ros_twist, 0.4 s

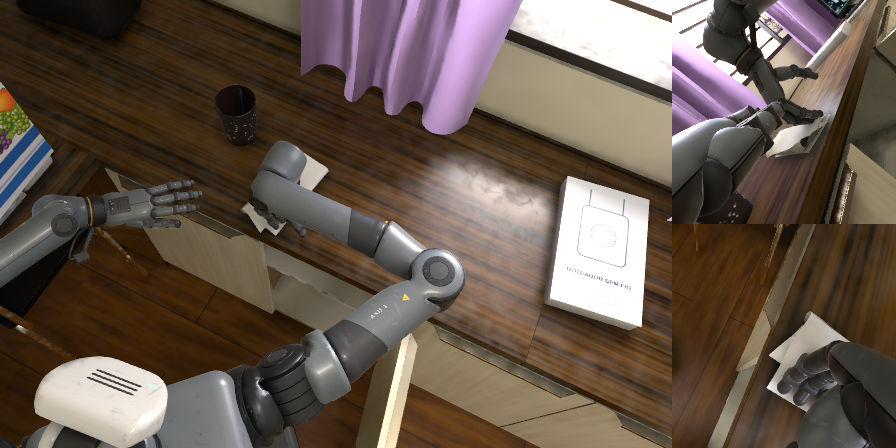R 446 -323 809, -48 -28 -83, 72 41 -56, 73, tips 16 2 123, 28 91 125, 6 92 125, -17 92 121. L 549 -66 817, 17 -45 -87, 12 89 -44, 28, tips 58 -103 74, 33 -142 96, 6 -153 101, -22 -144 97. Camera -48 -201 1883, 39 -19 -90, -33 -94 5

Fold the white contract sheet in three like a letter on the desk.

right_twist: {linear: {x: -0.001, y: -0.002, z: -0.016}, angular: {x: 0.00, y: 0.00, z: 0.00}}
right_gripper: {position: 0.073}
right_thumb: {thumb_x: 0.000, thumb_y: 0.000, thumb_z: 0.000}
right_index: {index_x: 0.000, index_y: 0.000, index_z: 0.000}
right_middle: {middle_x: 0.000, middle_y: 0.000, middle_z: 0.000}
right_ring: {ring_x: 0.000, ring_y: 0.000, ring_z: 0.000}
left_twist: {linear: {x: 0.000, y: 0.000, z: 0.000}, angular: {x: 0.00, y: 0.00, z: 0.00}}
left_gripper: {position: 0.028}
left_thumb: {thumb_x: 0.000, thumb_y: 0.000, thumb_z: 0.000}
left_index: {index_x: 0.000, index_y: 0.000, index_z: 0.000}
left_middle: {middle_x: 0.000, middle_y: 0.000, middle_z: 0.000}
left_ring: {ring_x: 0.000, ring_y: 0.000, ring_z: 0.000}
